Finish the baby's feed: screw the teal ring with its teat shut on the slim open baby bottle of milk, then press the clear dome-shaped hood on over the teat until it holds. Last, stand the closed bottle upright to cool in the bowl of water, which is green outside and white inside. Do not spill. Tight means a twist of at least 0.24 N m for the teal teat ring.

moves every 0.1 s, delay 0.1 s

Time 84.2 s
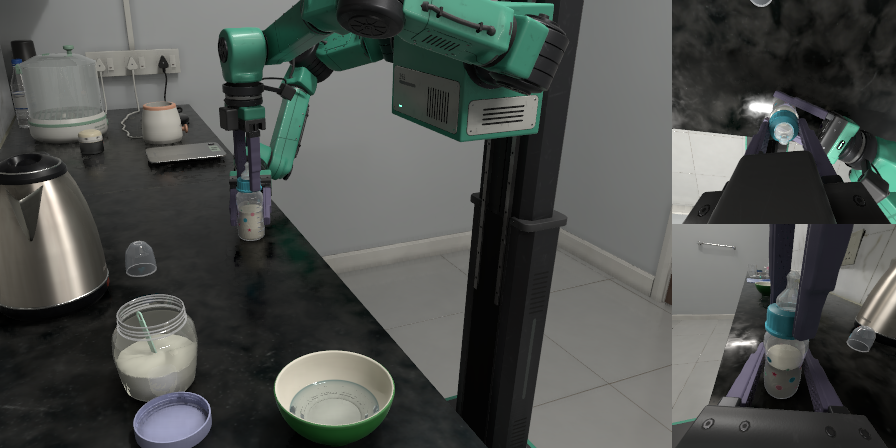C522 R459599496511524403401500489047e485540603 L458585503500600500448500585040e511503455

L502500499500526500500
L502500499500527500500
L502500499500527500500
L502500499500526500500
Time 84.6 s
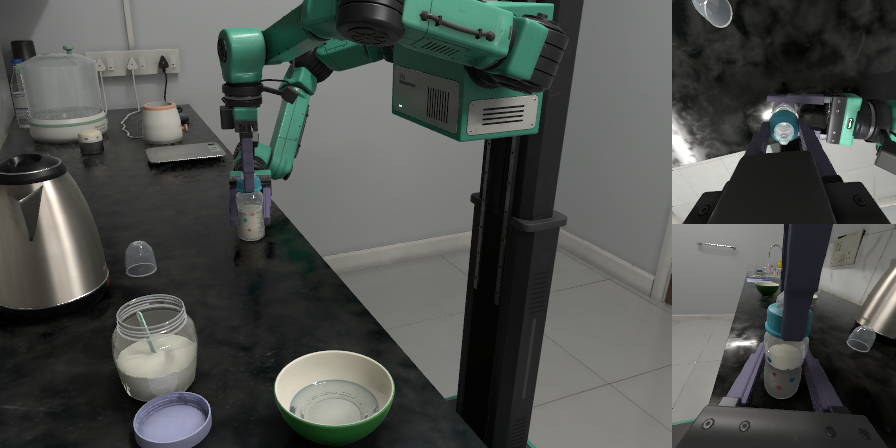C522 R459599496511524403401500489047e484540603 L458585503500600500485500599040e510506453

L502500499500526500500
L502501499500527500500
L501500499500527500500
L502500499500526500500
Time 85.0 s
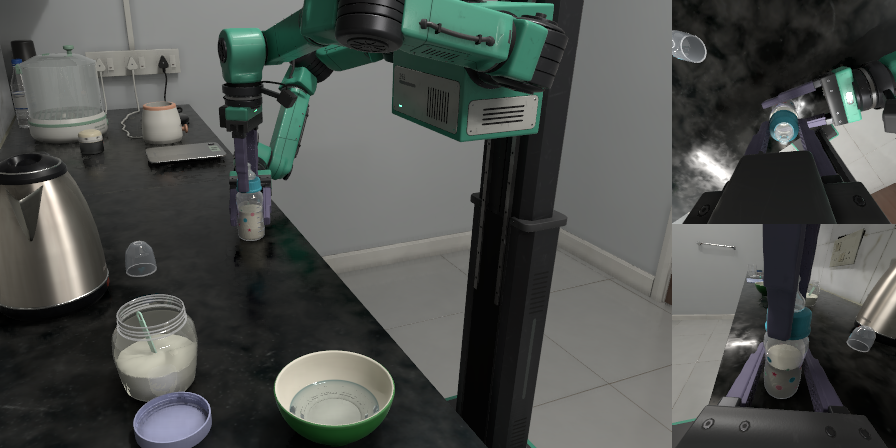C522 R459599496511524403401500489047e484540603 L458585504500600500525500597040e510508452

L502500499500526500500
L502500500500526500500
L502500500499526500500
L501500499500527500500
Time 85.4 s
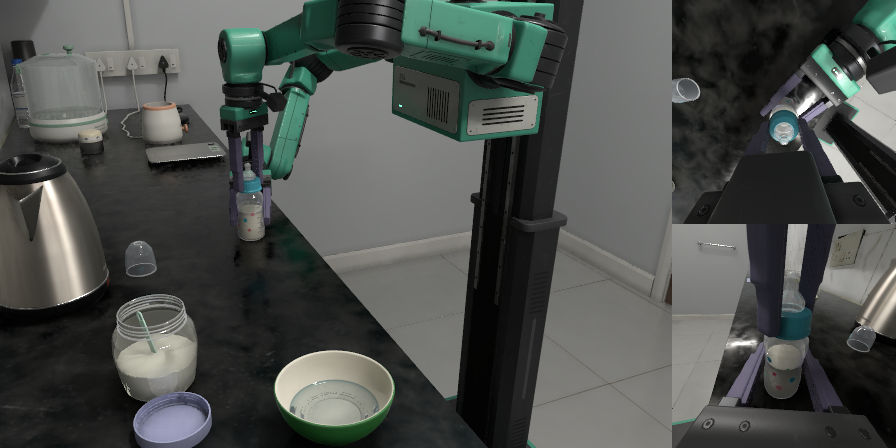C522 R459599496511524403401500489047e484540603 L458585504500600500560500580040e510510451

L501500499500527500500
L502500499500526500500
L502500499500526500500
L502501499500527500500
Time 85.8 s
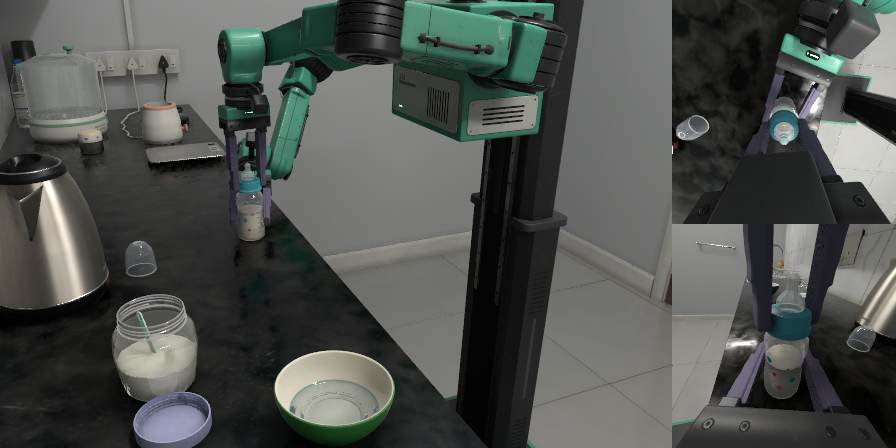C522 R459599496511524403401500489047e484540603 L458585504500600500587500550040e509512450

L502500499500527500500
L502500499500526500500
L501500499500526500500
L501500499500527500500
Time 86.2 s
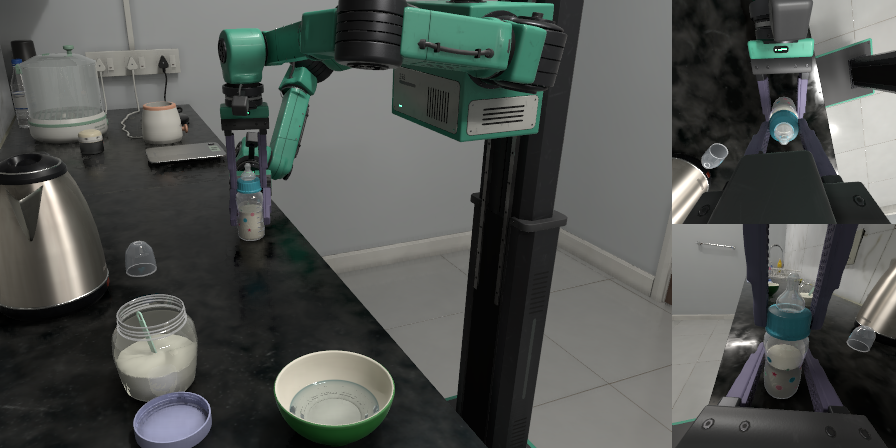C522 R459599496511524403401500489047e484540603 L458585504500600500599500512040e509514450

L502500499500527500500
L502500499500526500500
L502500499500526500500
L501500499500526500500
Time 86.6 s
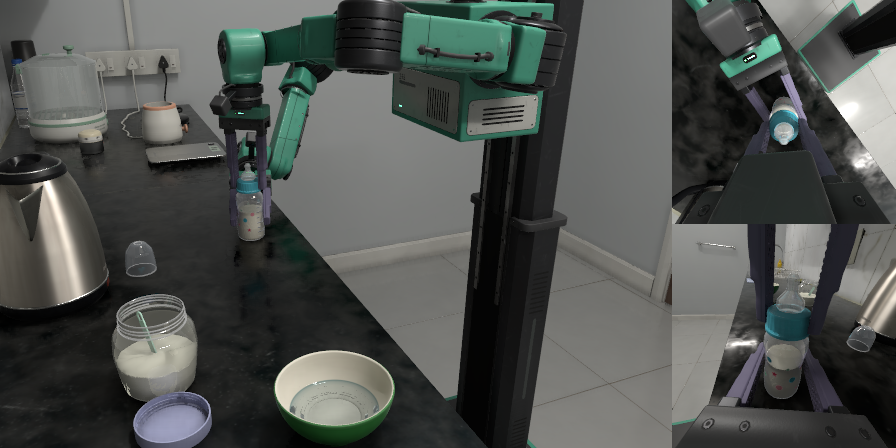C522 R459599496511524403401500489047e484540603 L458585503500600500596500472040e509516449

L502500500500527500500
L502500500500527500500
L502500499500526500500
L501501499500526500500
